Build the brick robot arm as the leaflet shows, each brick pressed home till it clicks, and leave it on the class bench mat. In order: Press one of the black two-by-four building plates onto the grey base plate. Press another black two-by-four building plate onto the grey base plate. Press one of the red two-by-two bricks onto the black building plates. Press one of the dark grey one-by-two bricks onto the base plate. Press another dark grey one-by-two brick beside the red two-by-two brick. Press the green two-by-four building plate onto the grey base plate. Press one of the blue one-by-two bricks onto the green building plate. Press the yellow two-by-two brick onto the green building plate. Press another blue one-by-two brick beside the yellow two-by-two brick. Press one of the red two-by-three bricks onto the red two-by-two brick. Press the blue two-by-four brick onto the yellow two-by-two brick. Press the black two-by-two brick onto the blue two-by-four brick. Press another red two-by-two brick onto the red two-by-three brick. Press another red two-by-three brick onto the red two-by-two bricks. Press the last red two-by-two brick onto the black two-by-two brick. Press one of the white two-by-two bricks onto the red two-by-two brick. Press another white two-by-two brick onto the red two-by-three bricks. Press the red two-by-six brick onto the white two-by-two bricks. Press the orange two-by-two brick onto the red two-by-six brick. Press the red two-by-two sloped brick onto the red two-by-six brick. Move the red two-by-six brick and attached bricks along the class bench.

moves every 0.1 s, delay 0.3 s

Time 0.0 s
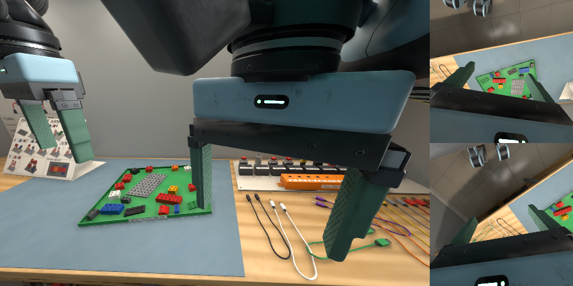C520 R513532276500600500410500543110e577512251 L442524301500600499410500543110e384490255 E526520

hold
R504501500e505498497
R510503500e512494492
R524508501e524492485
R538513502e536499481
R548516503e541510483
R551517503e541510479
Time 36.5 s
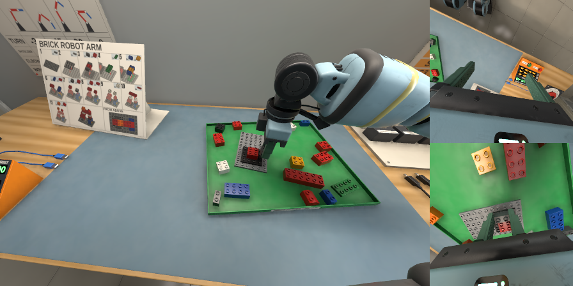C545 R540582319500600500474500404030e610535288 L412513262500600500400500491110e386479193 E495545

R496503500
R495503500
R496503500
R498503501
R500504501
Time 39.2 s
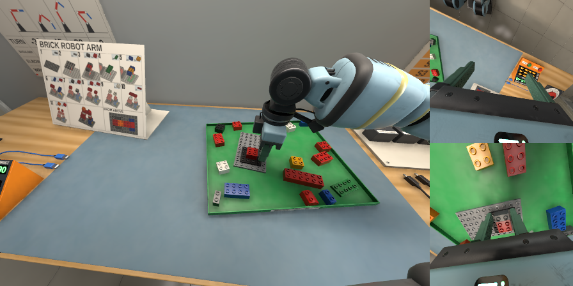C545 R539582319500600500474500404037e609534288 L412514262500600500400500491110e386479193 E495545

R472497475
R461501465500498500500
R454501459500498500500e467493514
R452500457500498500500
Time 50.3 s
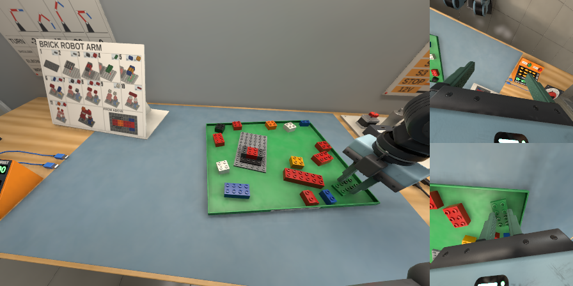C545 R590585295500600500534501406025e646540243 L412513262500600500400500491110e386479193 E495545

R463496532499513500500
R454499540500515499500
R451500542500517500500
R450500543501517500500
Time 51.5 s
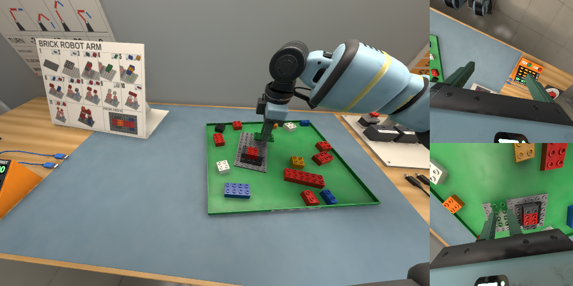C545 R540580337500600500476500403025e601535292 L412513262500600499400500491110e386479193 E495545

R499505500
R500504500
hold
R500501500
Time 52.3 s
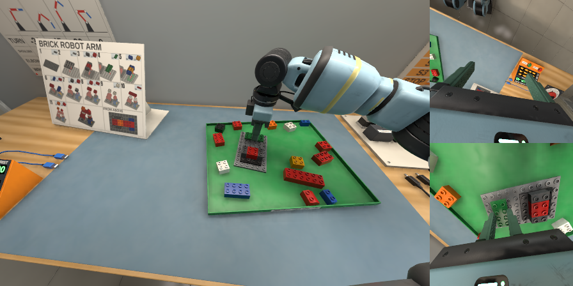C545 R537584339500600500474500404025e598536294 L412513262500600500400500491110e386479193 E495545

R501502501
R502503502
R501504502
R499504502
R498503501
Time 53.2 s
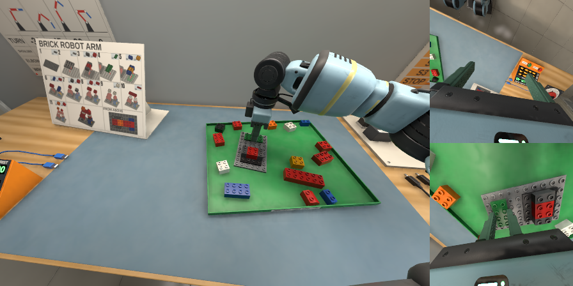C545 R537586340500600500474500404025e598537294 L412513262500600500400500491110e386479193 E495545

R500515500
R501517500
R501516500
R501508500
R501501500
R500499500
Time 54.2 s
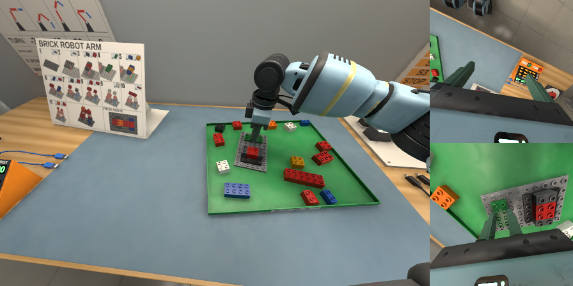C545 R537587340500600500474500404025e598537294 L412513262500600499400500491110e386479193 E495545

R500500500500500500510
R500500500500500500507
hold
hold
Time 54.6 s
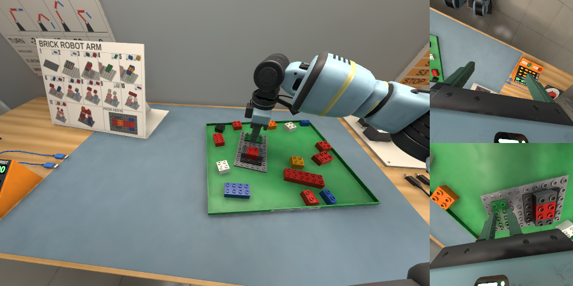C545 R537587340500600500474500404025e598537294 L412513262500600500400500491110e386479193 E495545

R500499500
R500493500
R501485498500501500491
R506482490500506500500
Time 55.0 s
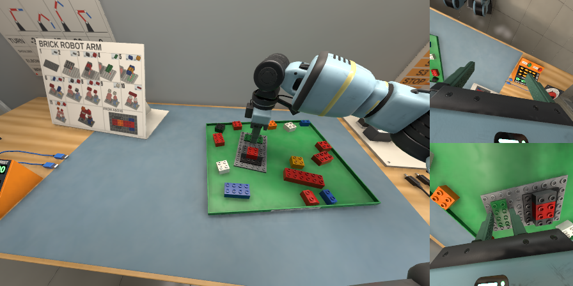C545 R537587340500600500474500404032e598537294 L412513262500600500400500491110e386479193 E495545

R513483481500512500500
R522489469499519500500e531494484
R528496458499525501500e539497478
R531500452500529501500e542500473
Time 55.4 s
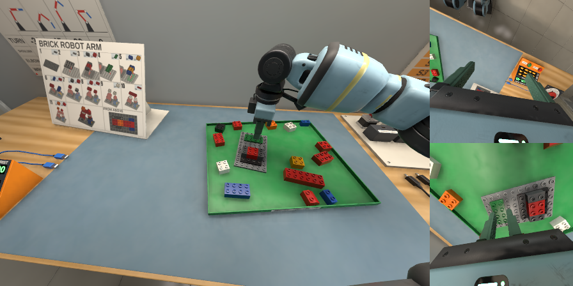C545 R540580336500600501465501406023e602534292 L412513262500600499400500491110e386479193 E495545

R532501451500530500500e541502470
R532501451499530500500e539501467
R532501451499530500500e537500464
R532500451499530500500
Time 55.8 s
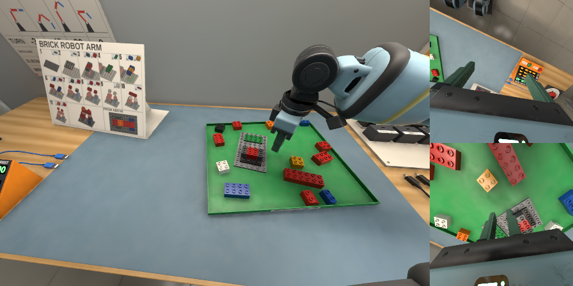C545 R552579316500600501431501428023e620534280 L412513262500600500400500491110e386479193 E495545

R531501453499529500500
R526501460499524501500
R520502469499519501500
R512504482499511500500
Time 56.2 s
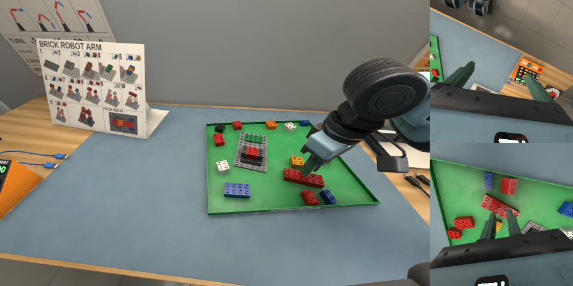C545 R566579296500600501406501465023e635535264 L412513262500600499400500491110e386479193 E495545

R505506493499504500500
R501505499
R500503500
R500502500
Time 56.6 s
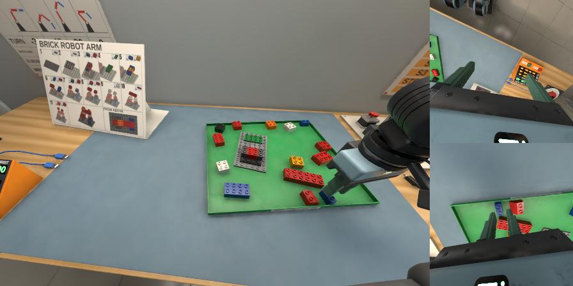C545 R572580287500600501401500483023e641536254 L412513262500600500400500491110e386479193 E495545

hold
hold
hold
R501502500
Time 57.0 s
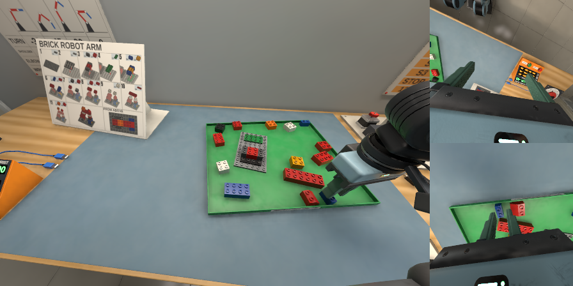C545 R572581287500600500402500483023e641537254 L412513262500600500400500491110e386479193 E495545

R503503501
R503504501
R502506501
R501511500
R500515500
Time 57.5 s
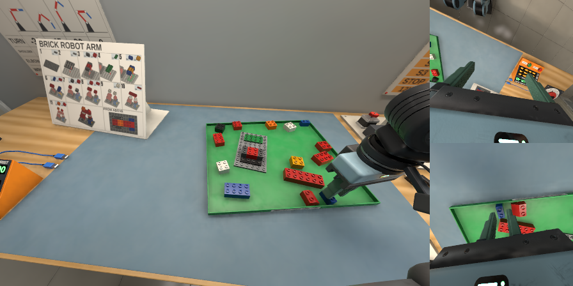C545 R573582287500600500402500483023e642537253 L412513262500600500400500491110e386479193 E495545

R500511500
R500506500500500499477
hold
hold
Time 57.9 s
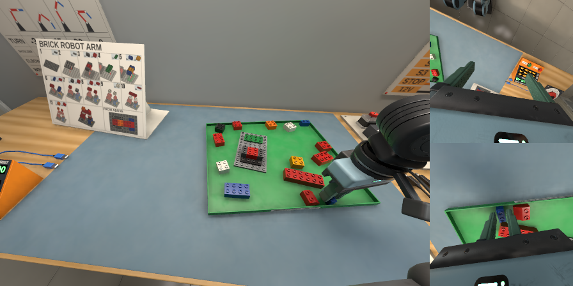C545 R573587287500600500402500483023e642539253 L412513262500600500400500491110e386479193 E495545

hold
hold
hold
R500499500
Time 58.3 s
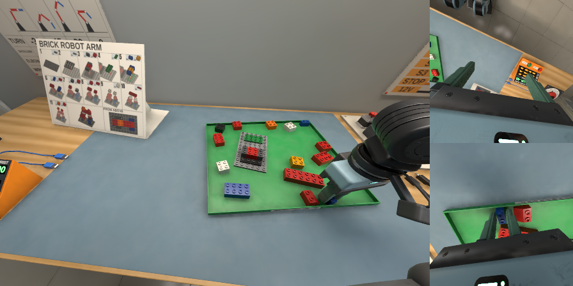C545 R573588287500600500402501483015e642539253 L412513262500600500400500491110e386479193 E495545

R500493500
R500484501
R497474504500501500500
R491469510500503500500e492485515
R480478524500506500500
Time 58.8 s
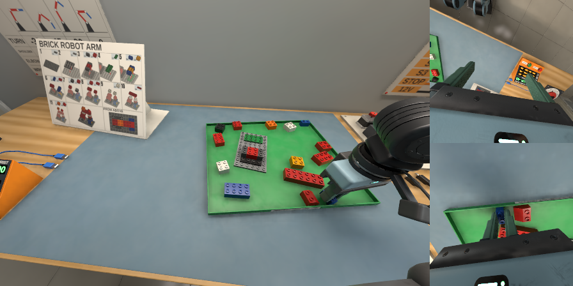C545 R573586287500600500402500483014e642538253 L412513262500600500400500491110e386479193 E495545

R470490539500509500500
R463498547499511500500
R460500551500512500500
R459500551501513501500e456493541
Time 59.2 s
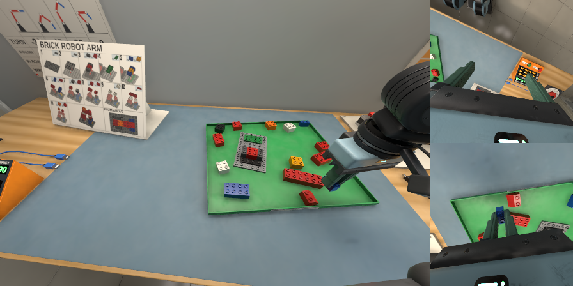C545 R567576295500600500401500489014e634534266 L412514262500600500400500491110e386479193 E495545

R459500551501513501500e455494536
R460499552501513500500e453495532
R461501551501512500500e450497529
R467505543502510500500e456498522
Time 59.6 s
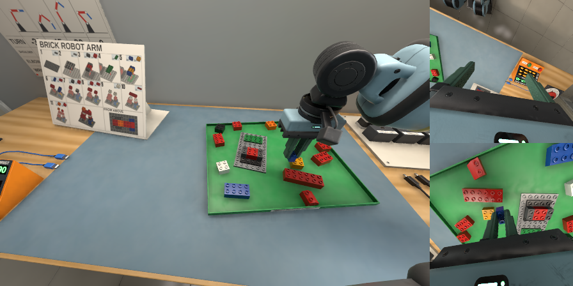C545 R550575316500600499400500508014e615531284 L412513262500600499400500491110e386479193 E495545

R474509533502508500500
R485511522501505501500
R495514513
R501511506
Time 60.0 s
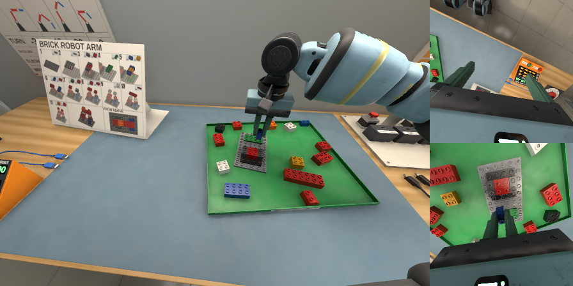C545 R535577336501600499403501524014e596530294 L412513262500600499400500491110e386479193 E495545

R501507502
R500503500
R500502500
R500502500
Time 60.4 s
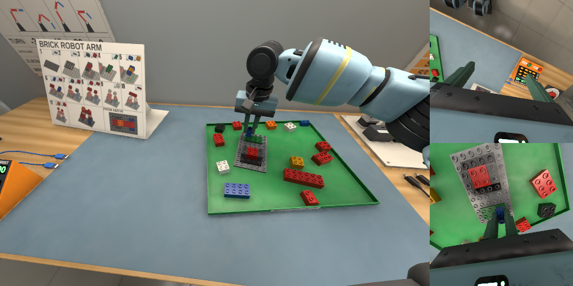C545 R532581341500600500404500527014e593533295 L412513262500600499400500491110e386479193 E495545

hold
hold
hold
R498502500
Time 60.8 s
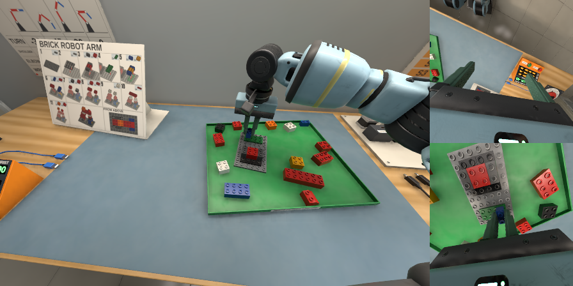C545 R532582341500600500404500527014e593533295 L412513262500600500400500491110e386479193 E495545

R497504501
R498505502
R500505502
R500504501
R500502501
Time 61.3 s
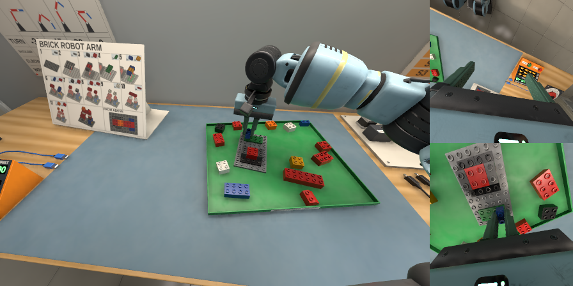C545 R531584341500600500404500527014e593534296 L412513262500600500400500491110e386479193 E495545

hold
R501502500
R501506499
R500509500
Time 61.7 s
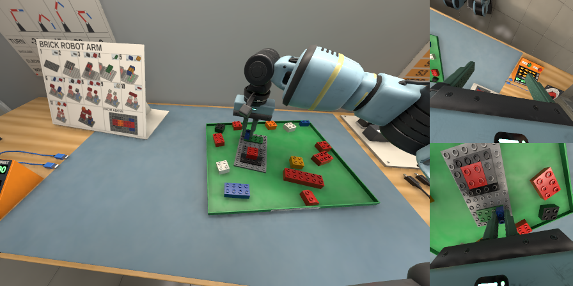C545 R531585342500600500404500527014e592534296 L412513262500600500400500491110e386479193 E495545

R500509500
hold
R500505500
R500501500
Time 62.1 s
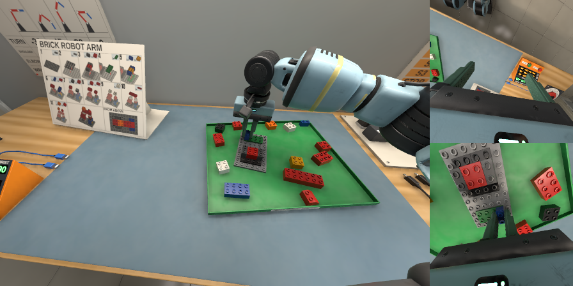C545 R531585342500600500404500527014e593535296 L412513262500600500400500491110e386479193 E495545

hold
hold
hold
R500500500500499500510
R500500500500499500507
